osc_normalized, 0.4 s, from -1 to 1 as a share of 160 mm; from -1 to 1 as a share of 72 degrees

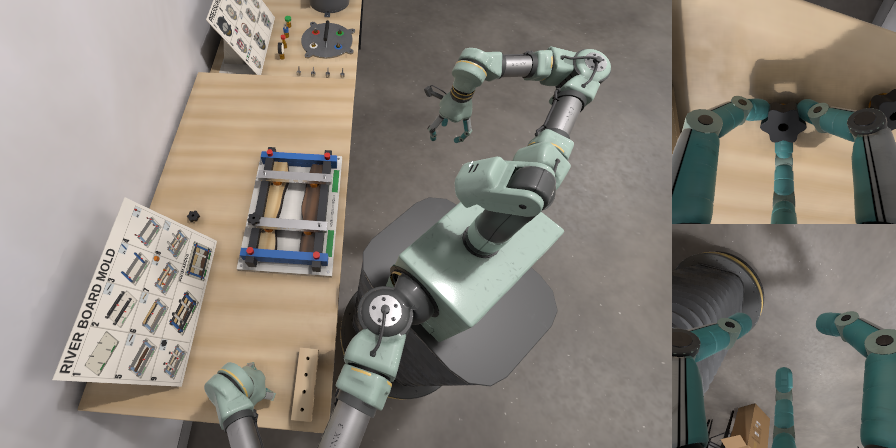R 334 -354 170, 0 0 -100, -29 -96 0, 64, tips 0 -40 147, 35 20 147, -35 20 146. L 147 526 20, 0 0 -100, 0 100 0, 28, tips 0 21 146, 19 -11 146, -19 -11 146. Base. Camera 6 358 1002, 34 -27 -90, -65 -76 -1

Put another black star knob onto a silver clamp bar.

[0.000, 0.000, 0.000, 0.000, 0.000, 0.000, 0.10, 0.000, 0.000, 0.000, 0.000, 0.000, 0.000, 0.000, 0.000, 0.000, 0.062, -0.028, 0.232, 0.000, 0.000, 0.004, 0.81, 0.000, 0.000, 0.000, 0.000, 0.000, 0.000, 0.000, 0.000, 0.000, 0.000, 0.000, 0.000]
